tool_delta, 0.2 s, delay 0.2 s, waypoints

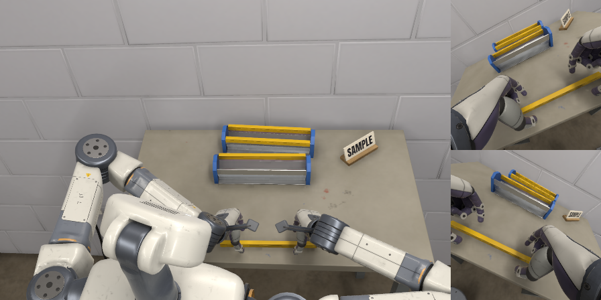R 98 1116 709, -26 97 2, 6 0 100, 33, tips 15 13 124, 15 80 125, 7 43 74, -10 40 66, -22 40 59. L -46 1116 720, 26 97 -2, -6 0 -100, 33, tips 15 -13 125, 15 -80 125, 6 -43 74, -10 -40 66, -21 -39 60. Camera 1155, -6 73 68, 100 8 0

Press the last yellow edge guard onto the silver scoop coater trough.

R499502512500500500484t500512500i500488500m500500500r500500500l501500500 L496499510500500500484t500488500i500512500m500500500r500500500l500500500
